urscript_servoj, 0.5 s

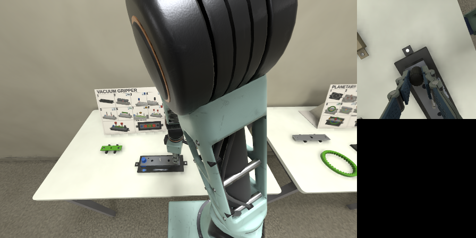R joints -62 18 -39 138 23 29 107, 311 134 74, 0 -1 -100, -98 21 0, 25. Torso joints 397. Base. Camera 1 133 675, 70 -2 -71, -2 -100 0
servoj([-1.0781, 0.3225, -0.6770, 2.4139, 0.3960, 0.5143, 1.8632])
rq_move(208)
set_torso([0.397])
set_base([0.000, 0.000, 0.0000])

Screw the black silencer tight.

servoj([-1.2336, 0.3761, -0.8569, 2.4129, 0.5508, 0.5529, 2.5015])
rq_move(254)
set_base([0.000, 0.000, 0.0001])
